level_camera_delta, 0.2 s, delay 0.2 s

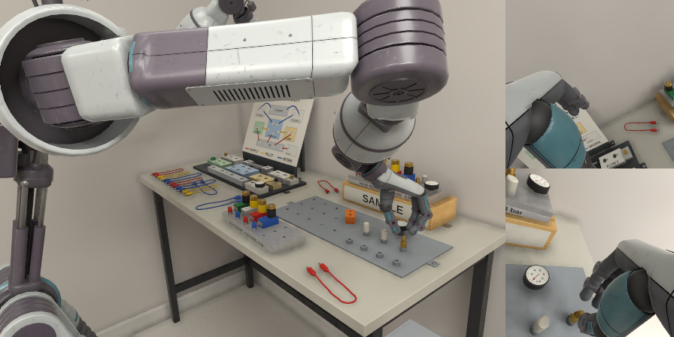R 359 448 889, 5 100 -6, 100 -6 -6, 17, tips 21 40 153, 34 77 154, 9 77 154. L 50 46 1351, 1 100 0, -79 0 -62, 119, tips 22 14 152, 30 -130 154, 6 -130 154. Camera 1372, -2 29 96, 100 7 0

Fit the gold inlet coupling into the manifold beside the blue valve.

R500526501500500500501t500500500i500500500m500500500 L501501500
